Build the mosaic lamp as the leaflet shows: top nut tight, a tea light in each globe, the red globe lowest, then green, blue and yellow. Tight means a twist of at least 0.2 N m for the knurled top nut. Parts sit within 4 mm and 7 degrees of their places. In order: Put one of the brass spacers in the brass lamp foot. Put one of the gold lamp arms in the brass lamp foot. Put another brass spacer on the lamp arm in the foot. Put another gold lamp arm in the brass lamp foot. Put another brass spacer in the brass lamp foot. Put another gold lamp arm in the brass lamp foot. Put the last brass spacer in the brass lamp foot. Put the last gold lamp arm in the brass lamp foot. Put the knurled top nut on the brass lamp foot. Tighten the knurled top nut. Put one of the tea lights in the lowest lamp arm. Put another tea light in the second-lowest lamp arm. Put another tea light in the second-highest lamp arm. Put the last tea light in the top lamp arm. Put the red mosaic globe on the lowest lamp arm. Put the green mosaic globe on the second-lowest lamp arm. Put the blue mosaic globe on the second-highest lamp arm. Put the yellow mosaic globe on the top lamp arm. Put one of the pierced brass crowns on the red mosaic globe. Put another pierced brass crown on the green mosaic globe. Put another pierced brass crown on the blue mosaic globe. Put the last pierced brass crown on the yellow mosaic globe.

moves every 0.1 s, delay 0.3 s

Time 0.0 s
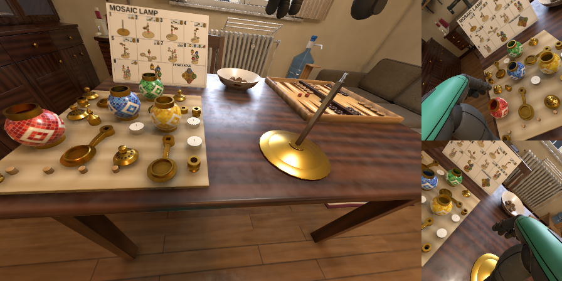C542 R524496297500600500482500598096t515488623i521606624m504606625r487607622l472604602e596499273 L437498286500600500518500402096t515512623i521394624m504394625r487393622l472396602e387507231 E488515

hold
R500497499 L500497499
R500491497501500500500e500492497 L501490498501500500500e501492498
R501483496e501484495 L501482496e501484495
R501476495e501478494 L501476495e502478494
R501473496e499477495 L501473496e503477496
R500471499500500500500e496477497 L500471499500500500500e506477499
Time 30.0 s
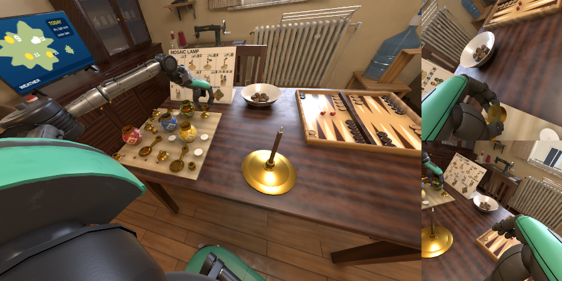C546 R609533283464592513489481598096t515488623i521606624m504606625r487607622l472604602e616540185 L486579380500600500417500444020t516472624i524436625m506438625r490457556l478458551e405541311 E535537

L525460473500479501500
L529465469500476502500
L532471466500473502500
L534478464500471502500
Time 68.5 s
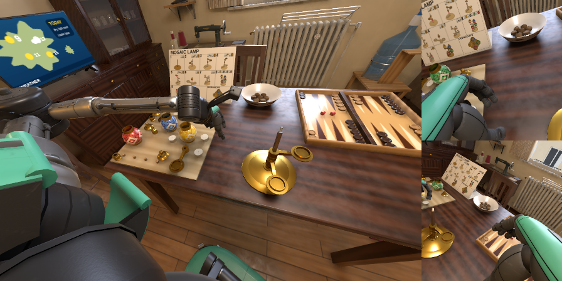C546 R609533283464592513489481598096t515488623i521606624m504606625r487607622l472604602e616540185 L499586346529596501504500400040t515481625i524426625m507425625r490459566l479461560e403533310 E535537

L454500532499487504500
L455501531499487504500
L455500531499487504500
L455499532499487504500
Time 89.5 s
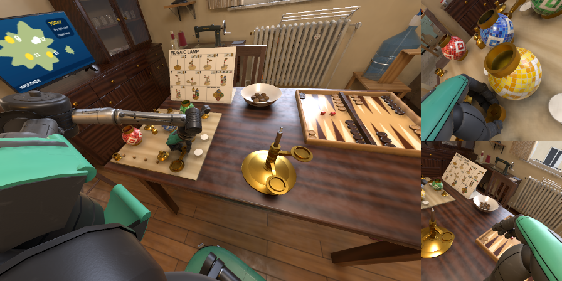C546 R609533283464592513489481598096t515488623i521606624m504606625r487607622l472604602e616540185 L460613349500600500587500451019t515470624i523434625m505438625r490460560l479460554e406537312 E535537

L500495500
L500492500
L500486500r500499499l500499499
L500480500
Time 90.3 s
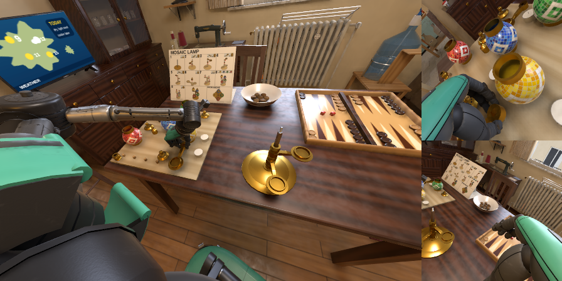C546 R609533283464592513489481598096t515488623i521606624m504606625r487607622l472604602e616540185 L460606349501600501587500451019t515470624i523434625m505438625r490458556l478458551e405536311 E535537

hold
hold
hold
L505490498499506500500
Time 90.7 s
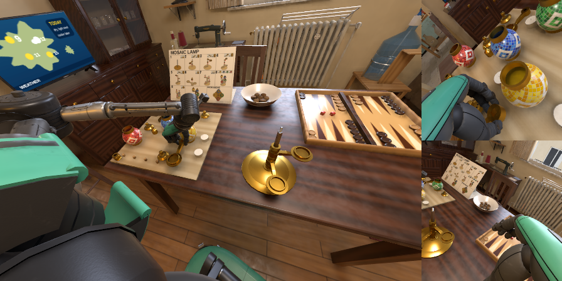C546 R609533283464592513489481598096t515488623i521606624m504606625r487607622l472604602e616540185 L460602349500600500587500451019t515470624i523434625m505438625r490458556l478458551e404535310 E535537

L512480496499512500500
L519474493500519501500
L525474491500525501500
L528475491500529501500
L529477490499531501500t502471488i498517494m501513494r499499500
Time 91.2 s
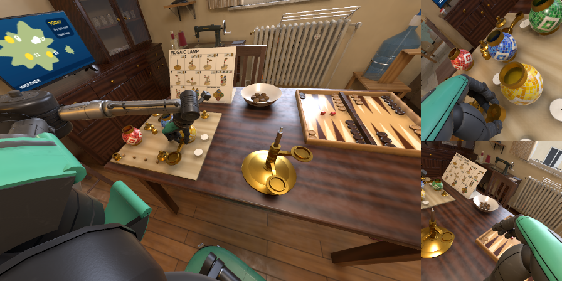C546 R609533283464592513489481598096t515488623i521606624m504606625r487607622l472604602e616540185 L463598349501600500583499444019t515470624i523434625m505438625r490458556l478458551e403535310 E535537

L529478489499531501500
L529479489500531500500
L530480489500531500500
L530480489500530500500e501493502
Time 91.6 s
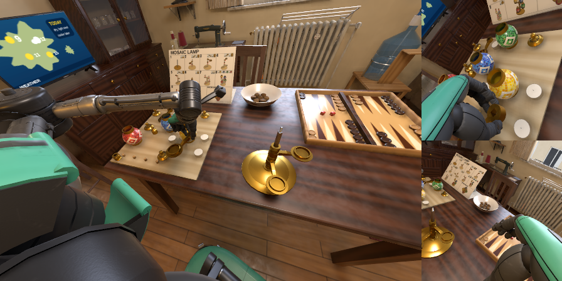C546 R609533283464592513489481598096t515488623i521606624m504606625r487607622l472604602e616540185 L474588345499600500554500416019t514470624i523434625m505438625r490458556l478458551e404534311 E535537

L529481490500530500500e502491502
L529482489500531501500
L529482489500531501500
L529482490500531500500
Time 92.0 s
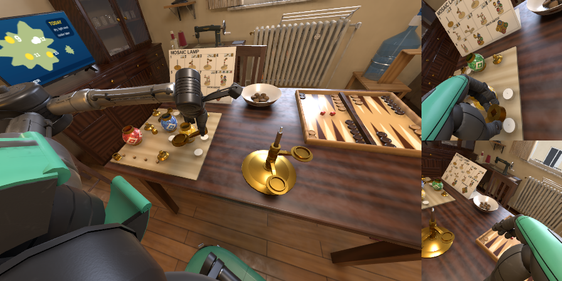C546 R609533283464592513489481598096t515488623i521606624m504606625r487607622l472604602e616540185 L487579340498600501512501401019t513470624i524435625m506437625r489457556l478458551e404532311 E535537

L529483490500530500500
L529483490500530500500
L529483489500531500500t505471488
L529483490500531499500
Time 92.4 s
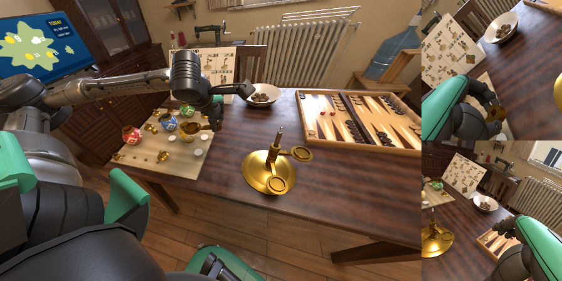C546 R609533283464592513489481598096t515488623i521606624m504606625r487607622l472604602e616540185 L499572336497600502467501406019t513470624i524435625m507437625r489457556l478458551e406529312 E535537

L529484490501530499500
L529485490501530500500
L529486490500531500500e516491510
Re500498499 L529486490500531500500e518490510
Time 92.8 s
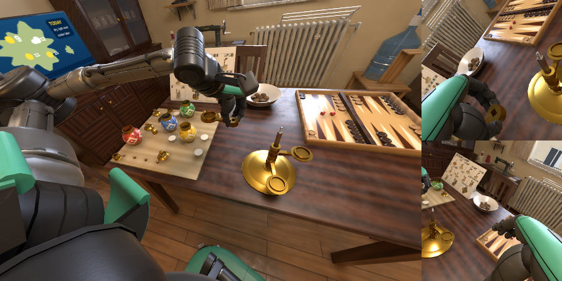C546 R609533283464592513489481598096t515488623i521606624m504606625r487607622l472604602e616540185 L511565331498600504429501430019t514470624i524435625m507437625r489457556l478458551e409527315 E535537

L530487490500530499500e521492510
L530489490500530499500e525495513
L529490490500530499500e527495512
L527493490501529499500
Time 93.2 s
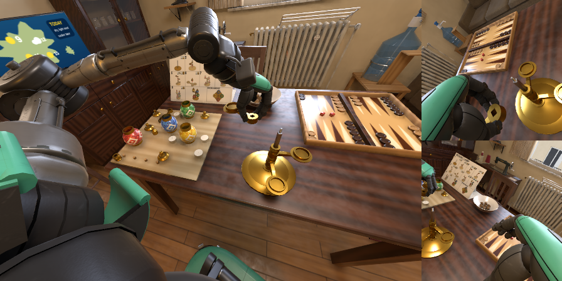C546 R609533283464592513489481598096t515488623i521606624m504606625r487607622l472604602e616540185 L524559327499600506405501468019t514470624i524435625m507437625r489457556l478458551e417524319 E535537

L522499492501524499500
L516505494500517499500
L508509497500509500500
L502510499
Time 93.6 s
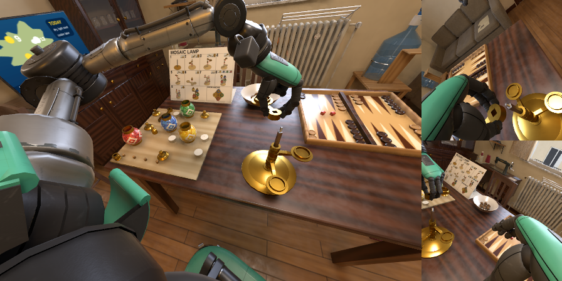C546 R609533283464592513489481598096t515488623i521606624m504606625r487607622l472604602e616540185 L536555322503600506401502512019t514470624i524435625m507437625r489457556l478458551e428521324 E535537

L500509499
L500507499500500499500
L500504500
hold
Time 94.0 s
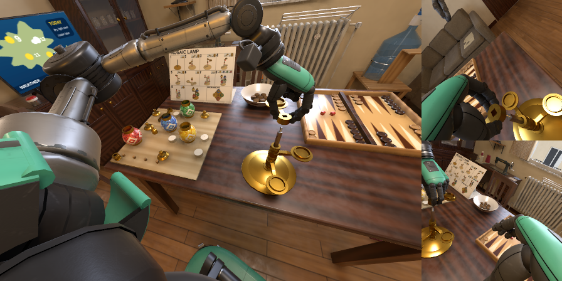C546 R609533283464592513489481598096t515488623i521606624m504606625r487607622l472604602e616540185 L540558321504600506404502528019t514470624i524435625m507437625r489457556l478458551e433523326 E535537

L499500500501500500500
hold
hold
L500500498503498499500
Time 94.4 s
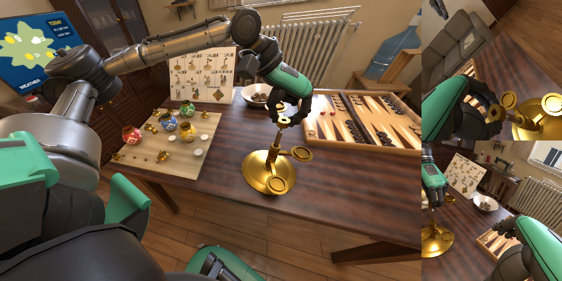C546 R609533283464592513489481598096t515488623i521606624m504606625r487607622l472604602e616540185 L540560321505600506404503528019t514470624i524435625m507437625r489457556l478458551e433524326 E535537

L499501498506496498500
L499504498
L500508499
L500511499t505471488i497517494
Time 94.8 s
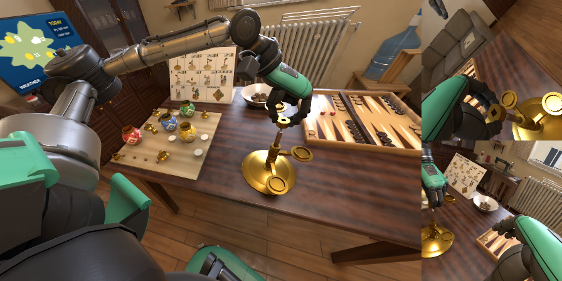C546 R609533283464592513489481598096t515488623i521606624m504606625r487607622l472604602e616540185 L540561321505600508404503527019t514470624i524435625m507437625r489457556l478458551e432524326 E535537

L500511499
L500511500e499501500
L500512500e500501500
L500517500e498503500
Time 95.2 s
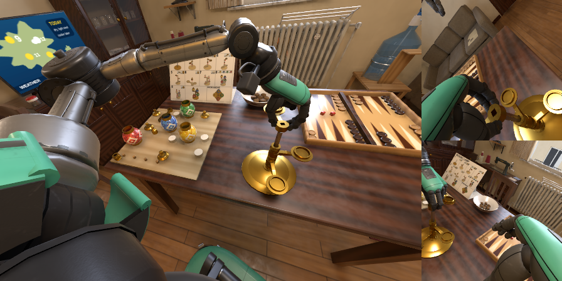C546 R609533283464592513489481598096t515488623i521606624m504606625r487607622l472604602e616540185 L540564321506599512403503525019t514470624i524435625m507437625r489457556l478458551e431524326 E535537

L499523499
L499523499
L499521499
L499517499
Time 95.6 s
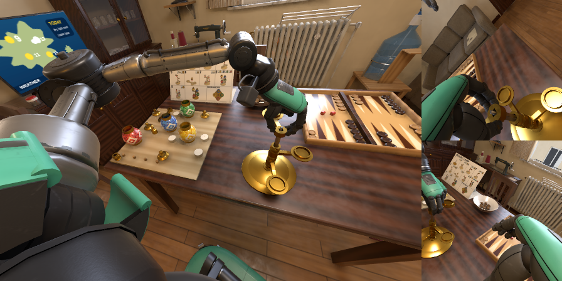C546 R609533283464592513489481598096t515488623i521606624m504606625r487607622l472604602e616540185 L540570321506599512403503525019t515470624i523434625m507437625r489457556l478458551e431525326 E535537

L499512499
L499506499
L499502499
hold
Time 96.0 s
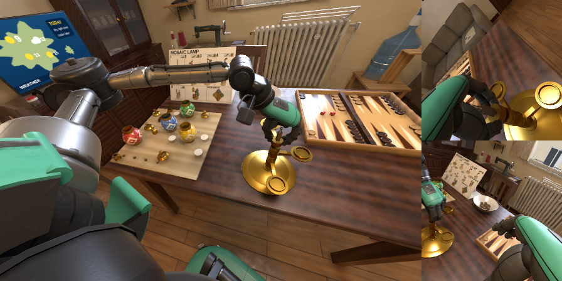C546 R609533283464592513489481598096t515488623i521606624m504606625r487607622l472604602e616540185 L540579321506599512403503525019t514470624i523434625m507437625r489457556l478458551e431529326 E535537

hold
L499501499t503485495i499509497m499507497
Lt501500500i500501500m500501500
Lt500501500i500499500m500499500
Lt500501500i500498500m501498500
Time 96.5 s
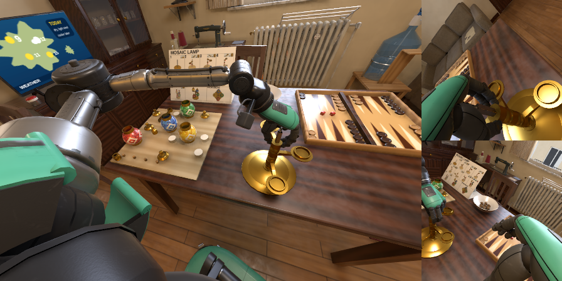C546 R609533283464592513489481598096t515488623i521606624m504606625r487607622l472604602e616540185 L540580321506599512403503525019t514470624i523434625m506437625r489457556l478458551e431529326 E535537

Lt500501500i500498500
Lt500502500i500498500m500498500
Lt501509500i500492500m500491499r500502503l500501503
Li500493500m500489499r501503504
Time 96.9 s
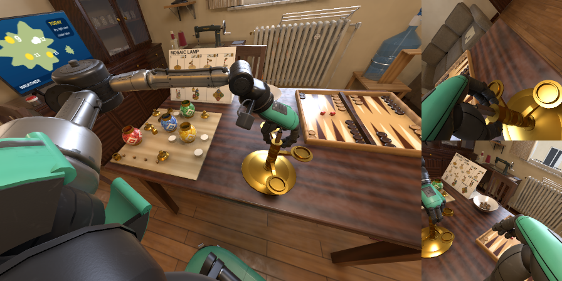C546 R609533283464592513489481598096t515488623i521606624m504606625r487607622l472604602e616540185 L540581321506599512403503525024t514472624i524432625m507435625r489457556l478458551e431529326 E535537

Li500497500m500493500r501503504l501502506
Lm500499500r500501505l501501503
L500496500r500500504l500500503
L500491500m500501500r500499503l500500502
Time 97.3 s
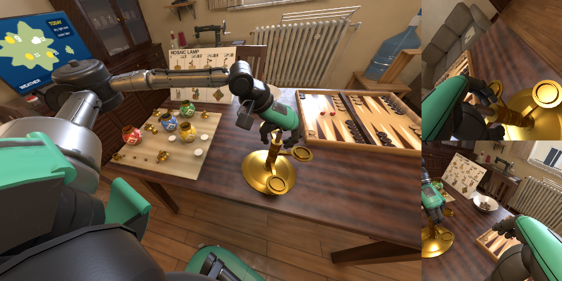C546 R609533283464592513489481598096t515488623i521606624m504606625r487607622l472604602e616540185 L540581320506599512403503525040t515480624i524425625m507425625r490460560l478459554e431529326 E535537

L500486501r500500502
L500483501r500500502l500500501
L500479499l500500501
L499475498
